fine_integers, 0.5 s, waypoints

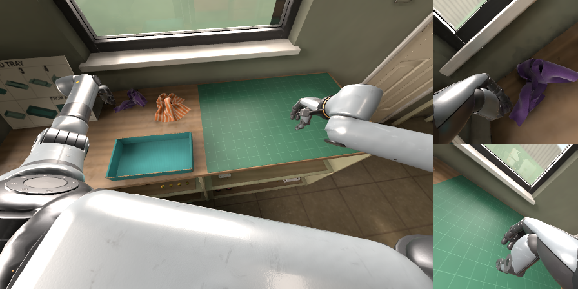R 508 -225 993, 0 -1 -100, 100 10 0, 31, tips 17 23 124, 26 71 124, 6 70 125, -15 71 121. L 600 678 850, 3 1 -100, -94 -35 -3, 0, tips 16 -47 122, 24 -51 125, 6 -51 125, -13 -52 121. Base. Head 10 60. Camera 116 12 1421, 49 9 -87, 17 -98 0
50833,-22491,99278,21107,23218,-71,3111,1679,2297,12358,2570,7081,12444,560,7033,12466,-1473,7096,12111,60034,67834,85043,-25662,17773,-261,0,1552,-4709,12191,2380,-5081,12481,560,-5089,12455,-1296,-5151,12128,0,0,0,1747,10481

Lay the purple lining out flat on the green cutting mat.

50834,-22500,99276,21107,23218,-69,3062,1668,2300,12394,2584,7095,12469,560,7039,12462,-1448,7126,12107,60039,67619,84982,-26224,16980,-200,3646,1499,-1723,12445,2637,-7758,12625,560,-7654,12499,-1559,-7987,12172,8,0,2,1722,10464
